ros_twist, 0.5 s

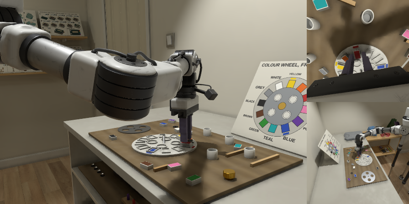R 707 -52 51, 0 0 -100, -82 -57 0, 24. Base. Camera 285 -664 273, 45 88 -15, 89 -46 -3

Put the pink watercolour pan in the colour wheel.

twist: {linear: {x: -0.155, y: -0.156, z: 0.019}, angular: {x: 0.00, y: -0.01, z: 1.36}}
gripper: {position: 0.030}
cmd_vel: {linear: {x: 0.000, y: 0.000}, angular: {z: 0.000}}
